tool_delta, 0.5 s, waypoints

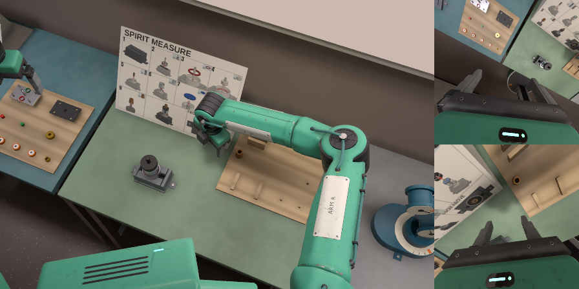R -15 1202 604, -1 100 0, 66 0 -75, 64. L -488 893 602, 1 100 1, 100 -1 -6, 110. Base. Camera 1326, 0 89 45, 100 0 0

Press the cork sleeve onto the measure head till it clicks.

R580538544500500449500 L500500500 B500500500
